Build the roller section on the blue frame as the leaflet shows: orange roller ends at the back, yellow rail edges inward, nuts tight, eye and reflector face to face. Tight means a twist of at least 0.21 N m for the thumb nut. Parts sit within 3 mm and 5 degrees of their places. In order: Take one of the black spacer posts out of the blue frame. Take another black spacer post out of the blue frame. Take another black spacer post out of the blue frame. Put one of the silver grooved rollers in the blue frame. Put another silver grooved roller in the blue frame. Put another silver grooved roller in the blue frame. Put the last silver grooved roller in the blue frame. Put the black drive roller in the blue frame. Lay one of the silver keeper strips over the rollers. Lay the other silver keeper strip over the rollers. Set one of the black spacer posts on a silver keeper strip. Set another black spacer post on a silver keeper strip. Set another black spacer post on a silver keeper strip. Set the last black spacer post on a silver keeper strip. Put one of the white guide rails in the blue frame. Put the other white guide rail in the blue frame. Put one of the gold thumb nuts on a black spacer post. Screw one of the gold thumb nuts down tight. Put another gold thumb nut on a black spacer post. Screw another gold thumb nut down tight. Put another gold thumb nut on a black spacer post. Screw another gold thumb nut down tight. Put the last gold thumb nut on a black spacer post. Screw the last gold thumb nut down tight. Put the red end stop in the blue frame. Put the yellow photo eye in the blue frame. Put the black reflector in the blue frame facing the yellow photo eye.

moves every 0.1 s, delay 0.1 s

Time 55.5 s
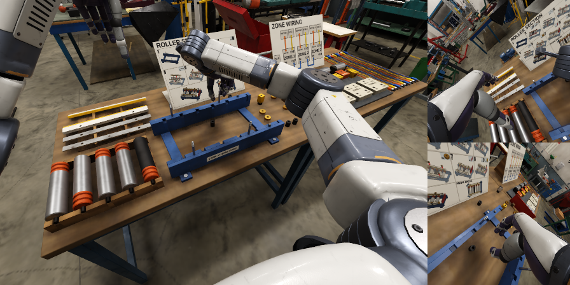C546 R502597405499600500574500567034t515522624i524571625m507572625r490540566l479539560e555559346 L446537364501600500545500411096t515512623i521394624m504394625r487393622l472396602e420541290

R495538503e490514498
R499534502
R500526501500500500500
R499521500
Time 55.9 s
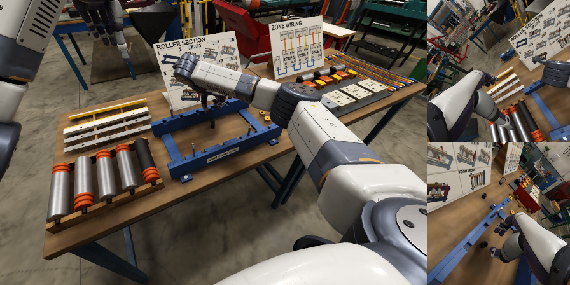C547 R498613406500600500578500562034t515522624i524571625m507572625r490540566l479539560e549567345 L446540364501600500545500411096t515512623i521394624m504394625r487393622l472396602e419543290

R499512501
hold
hold
hold
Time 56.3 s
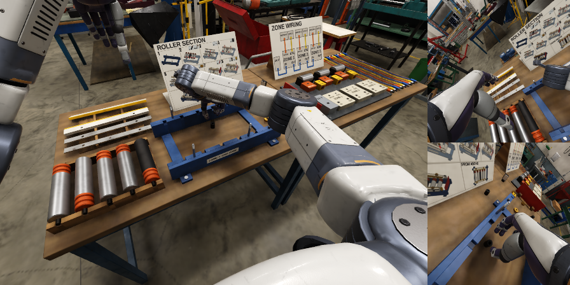C547 R498619406500600500578500562034t515522624i524571625m507572625r490540566l479539560e548570344 L446540364501600500545500411096t515512623i521394624m504394625r487393622l472396602e419543290

hold
R500506500e500507500
R500513500
R500517500
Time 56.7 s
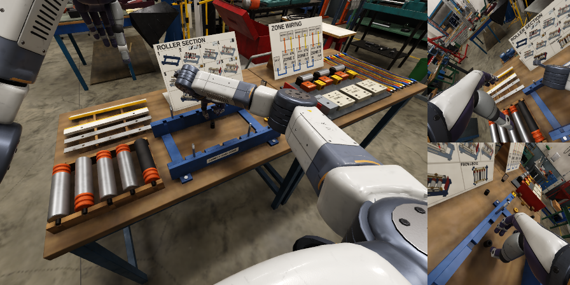C546 R498619406500600500578500562034t515522624i524571625m507572625r490540566l479539560e548570344 L446539364501600500545500411096t515512623i521394624m504394625r487393622l472396602e420543290

R500516500
R501516499
R501515500
R501515501
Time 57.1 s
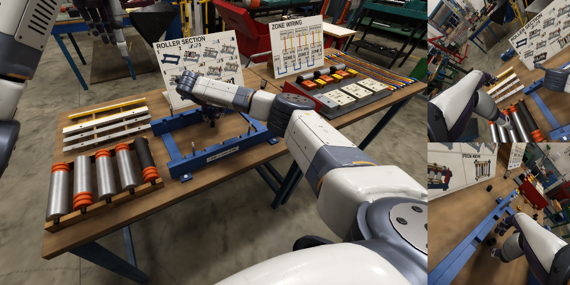C546 R498625406500600500578500562034t515522624i524571625m507572625r490540566l479539560e548573344 L446538364501600500545500411096t515512623i521394624m504394625r487393622l472396602e420542290

R501514501
R501509500
hold
hold
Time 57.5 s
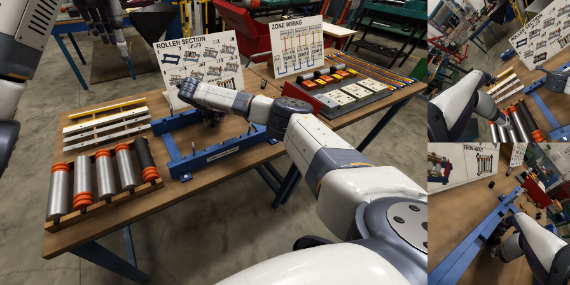C547 R498630406500600500578500562034t515522624i524571625m507572625r490540566l479539560e548575343 L446538364501600500545500411096t515512623i521394624m504394625r487393622l472396602e420542290

R500500500
hold
Rt500505500i500495500m500495500
hold
Rt500505500i500495500m500495500
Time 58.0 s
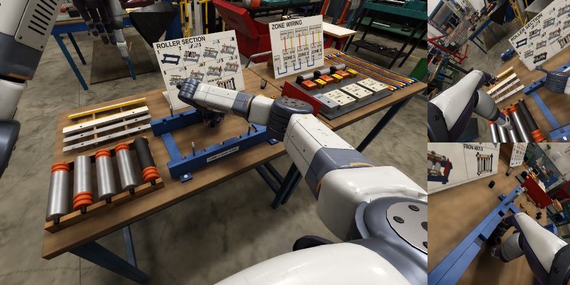C547 R499630406500600500578500562030t515524624i524569625m507569625r490540566l479539560e548576343 L446538364501600500545500411096t515512623i521394624m504394625r487393622l472396602e420542290

Rt500504500i500495500m500495500
Rt500504500i500495500m500495500
Rt500504500i500495500m500495500
Rt500504500i500495500m500495500
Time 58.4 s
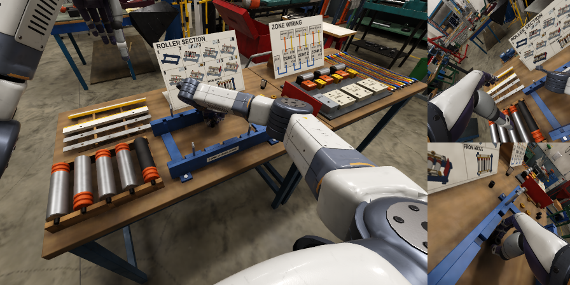C546 R498630406500600500578500562020t515529624i524563626m507564625r490540566l479539560e548576343 L446538364501600500545500411096t515512623i521394624m504394625r487393622l472396602e420542290

Rt500504500i500495500m500495500
Rt500499500i500494500m499500500
Rt500504499i500498499m500499499
Rt501509497i499498498m500497498r500500498l500500498
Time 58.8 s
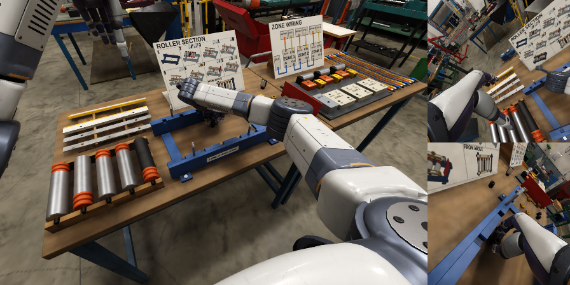C546 R498630406500600500578500562015t515529625i524558626m506561626r490540566l479539560e548576343 L446538364501600500545500411096t515512623i521394624m504394625r487393622l472396602e420542290

Rt501513496i499498498m500495498r500500497
Rt501509498m500496499l501500497
Ri499496499r500500497
Rr500500497l501501497
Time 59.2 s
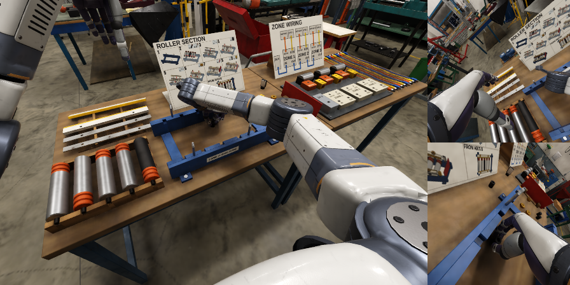C546 R498630406500600500578500562013t515532624i524559625m507561625r490540564l479539557e548576343 L446538364501600500545500411096t515512623i521394624m504394625r487393622l472396602e420542290

Rm499495498
Rr500500497l500500498
R500499500t500509498r500501497l500500498
R500493500i500495499l500500498
